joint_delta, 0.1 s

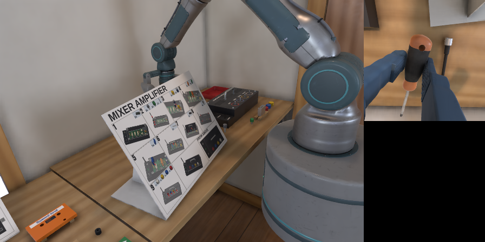R joints 2 40 96 1 46 12, 599 -12 877, -5 2 -100, 26 97 0, 32. Torso joints 160. Base. Camera -46 691 1282, 58 -69 -43, -78 -62 -7

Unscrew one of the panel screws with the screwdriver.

R522503437538638553491 B500500500
